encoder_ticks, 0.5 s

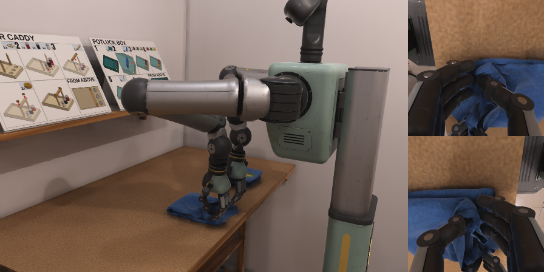R joints 94 9 -115 133 -68 -21 31, 301 -20 848, 10 8 -99, -99 1 -10, 7, tips 0 -13 145, 23 11 146, 0 12 147, -23 11 146. L joints 91 27 -117 141 -69 -26 19, 301 104 844, 10 -9 -99, 100 1 10, 4, tips 0 10 144, 23 -10 146, 0 -11 146, -23 -10 146. Torso joints 736. Base. Camera -195 1138 1363, 45 -86 -22, -88 -47 4
3115,2150,739,3559,1276,1807,2395,7,0,-13,145,23,11,146,0,12,147,-23,11,146,3082,2357,721,3648,1262,1747,2267,4,0,10,144,23,-10,146,0,-11,146,-23,-10,146,736,0,0,2048

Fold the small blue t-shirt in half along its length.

3114,2159,745,3564,1280,1823,2390,16,0,-19,145,23,16,147,0,16,147,-23,16,147,3084,2357,727,3650,1262,1769,2271,15,0,17,145,23,-16,146,0,-15,147,-23,-16,147,736,0,0,2048
